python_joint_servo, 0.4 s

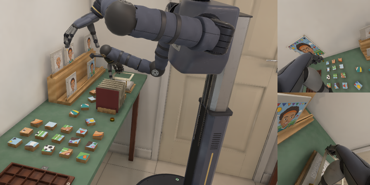R joints 4 15 23 96 -29 -112 72, 326 -524 849, -22 6 -97, -36 -93 2, 96, tips 15 -22 117, 21 113 120, 5 109 124, -12 111 119, -28 103 103. L joints 99 16 -85 106 64 -94 88, 508 -30 1182, 0 0 -100, -100 0 0, 96, tips 15 12 123, 21 -106 124, 4 -106 125, -13 -107 122, -28 -104 102. Torso joints 794. Base. Camera 466 1025 1470, -17 -89 -42, -98 15 8
right.servo_j([0.067, 0.267, 0.396, 1.667, -0.504, -1.951, 1.258])
right.gripper.move(0.096)
right.move_thumb(0.015, -0.022, 0.117)
right.move_index(0.021, 0.113, 0.120)
right.move_middle(0.005, 0.109, 0.124)
right.move_ring(-0.012, 0.111, 0.119)
right.move_little(-0.028, 0.103, 0.103)
left.servo_j([1.734, 0.272, -1.486, 1.845, 1.110, -1.644, 1.535])
left.gripper.move(0.096)
left.move_thumb(0.015, 0.012, 0.123)
left.move_index(0.021, -0.106, 0.124)
left.move_middle(0.004, -0.106, 0.125)
left.move_ring(-0.013, -0.107, 0.122)
left.move_little(-0.028, -0.104, 0.102)
torso.move(0.794)
base.move(0.000, 0.000, 0.000)

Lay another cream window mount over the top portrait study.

right.servo_j([0.074, 0.217, 0.438, 1.645, -0.554, -1.884, 1.250])
right.move_thumb(0.014, -0.021, 0.117)
right.move_index(0.021, 0.106, 0.123)
right.move_middle(0.005, 0.105, 0.125)
right.move_ring(-0.011, 0.109, 0.120)
right.move_little(-0.028, 0.105, 0.102)
left.servo_j([1.734, 0.272, -1.487, 1.846, 1.110, -1.645, 1.537])
